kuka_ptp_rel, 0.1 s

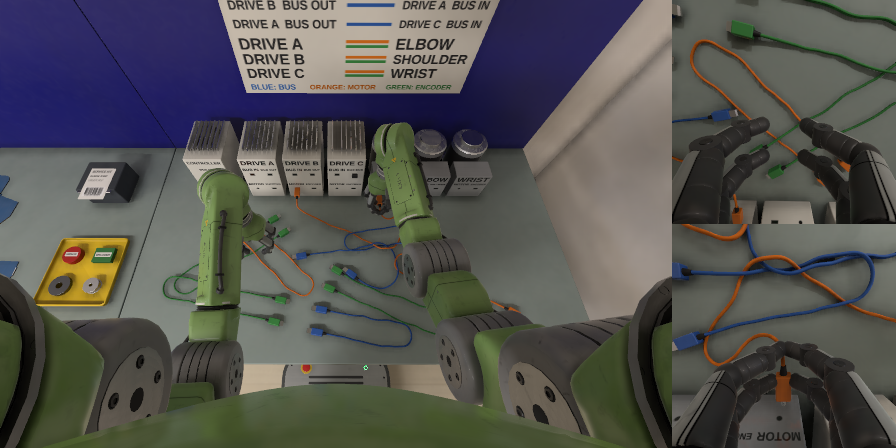R joints -8 15 33 47 138 123 54, 558 -131 897, -7 0 -100, -3 100 0, 0, tips 19 -3 147, 18 6 147, -18 12 145, -18 -14 146. L joints 2 -36 67 74 49 -132 -44, 412 211 944, 2 0 -100, 1 100 0, 29, tips 19 22 147, 18 -22 147, -18 -23 147, -18 23 146. Torso joints 822. Base. Head 0 62. Camera 98 0 1650, 47 0 -88, 0 -100 0

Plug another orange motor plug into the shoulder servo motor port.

R: PTP_REL {A1 0.20, A2 0.67, A3 -0.43, A4 -0.46, A5 0.19, A6 -0.35, A7 0.00}
